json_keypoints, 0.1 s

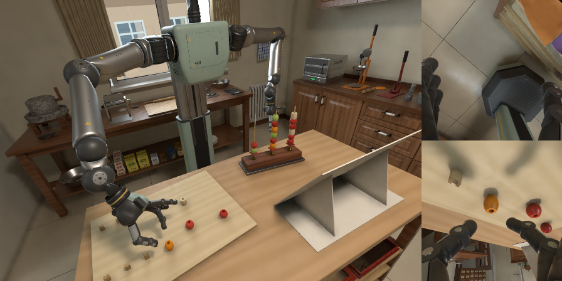R 598 -519 921, 41 36 -84, -66 75 0, 37, tips 0 -28 145, 23 100 131, 0 27 147, -23 102 129. L 207 440 811, 17 2 -99, 49 -87 7, 126, tips 0 76 145, 23 -74 147, 0 -74 147, -23 -74 147. Base. Camera 1011 -546 1431, -75 44 -50, 55 83 -9
{"right": {"points": [548.5, -562.5, 1021.4, 616.6, -540.9, 920.9, 578.8, -497.9, 920.8], "thumb": [0.0, -28.5, 145.2], "index": [23.0, 100.3, 131.3], "middle": [0.0, 26.5, 146.7], "ring": [-23.0, 102.3, 129.1]}, "left": {"points": [187.2, 438.0, 928.8, 243.2, 376.8, 815.5, 171.1, 503.5, 805.5], "thumb": [0.0, 75.7, 144.9], "index": [23.0, -74.1, 146.5], "middle": [0.0, -74.1, 146.5], "ring": [-23.0, -74.1, 146.5]}, "base": [0.0, 0.0, 0.000]}

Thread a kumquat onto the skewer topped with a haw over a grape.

{"right": {"points": [557.8, -554.5, 1006.8, 625.9, -532.7, 906.2, 588.1, -489.8, 906.2], "thumb": [0.0, -28.4, 145.3], "index": [23.0, 103.5, 128.1], "middle": [0.0, 26.9, 146.8], "ring": [-23.0, 102.4, 129.0]}, "left": {"points": [187.3, 438.0, 928.8, 243.3, 376.7, 815.4, 171.2, 503.4, 805.5]}, "base": [0.0, -0.1, 0.000]}
